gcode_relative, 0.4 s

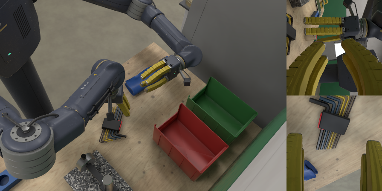R 478 -47 998, -1 0 -100, -93 -37 1, 100. L 564 72 1076, -51 -86 0, 0 0 100, 27. Camera 729 -487 1929, -15 51 -85, 93 37 6

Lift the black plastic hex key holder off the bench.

T1 G91 G1 X10.2 Y-10.6 Z-15.4 A0.1 B0.1 C-10.8 S100.4
T2 G91 G1 X-0.1 Y0.0 Z0.0 A0.0 B0.0 C0.0 S26.2
